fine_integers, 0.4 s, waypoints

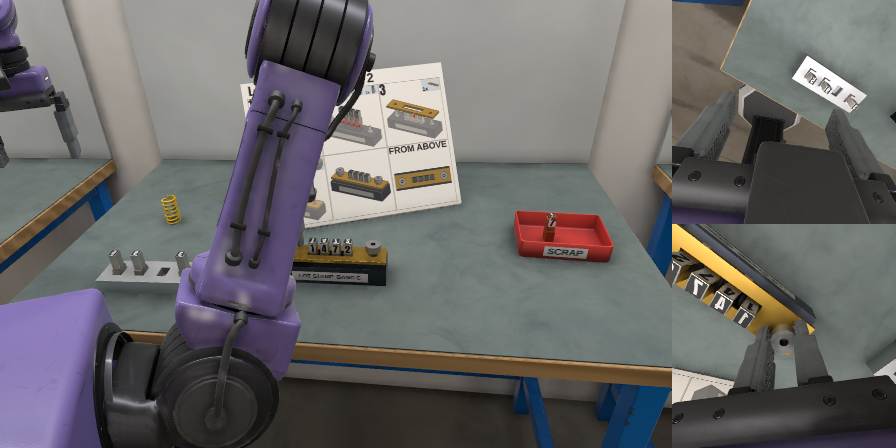R 463 -362 67, 1 0 -100, -44 90 0, 23. L 557 -6 249, 0 0 -100, 0 -100 0, 94. Camera -242 -290 519, 84 -19 -52, -25 -97 -5
46303,-36245,6665,-7139,30505,30,2317,55651,-588,24901,31411,-15,6,9400

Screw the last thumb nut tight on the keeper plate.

46318,-36255,6661,-7381,30450,33,3817,55661,-603,24902,31410,-13,8,9400
